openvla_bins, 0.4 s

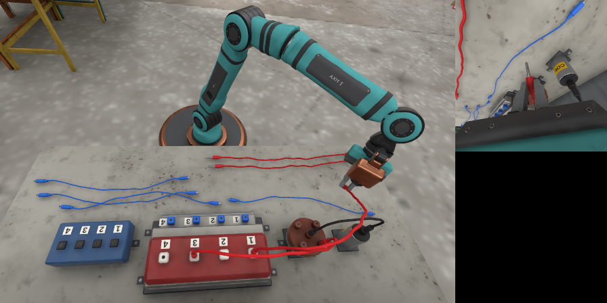R 371 106 666, -33 78 53, 77 55 -33, 13. Base. Camera 720, 8 -59 -81

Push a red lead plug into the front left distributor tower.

87 151 92 55 72 141 1 128 128 128
